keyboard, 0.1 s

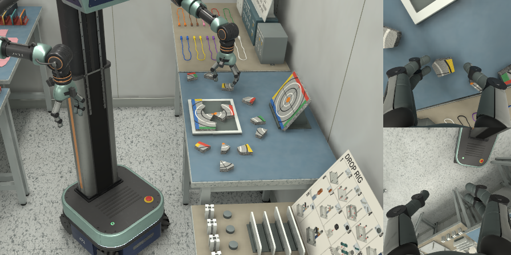R -396 946 1343, 1 100 2, 54 -2 84, 70, tips 0 -44 146, 12 43 147, -12 43 147. L 187 1057 1821, 2 100 -1, -92 2 40, 64, tips 0 41 145, 12 -40 147, -12 -40 147. Base. Camera 1111, 2 59 81, 100 -4 0

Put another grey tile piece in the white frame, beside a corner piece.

L> d5 f3 w8 q6
